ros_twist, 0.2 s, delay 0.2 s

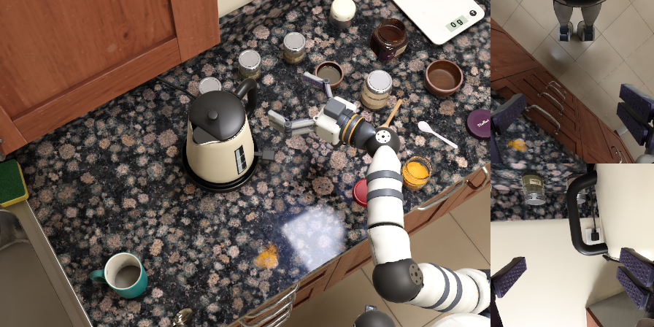R 545 -506 192, 91 -37 -17, 39 92 9, 120. L 296 -28 134, -7 0 -100, 0 100 0, 120. Camera 473 174 1434, 9 -38 -92, -97 -23 0

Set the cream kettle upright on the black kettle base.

finished: true
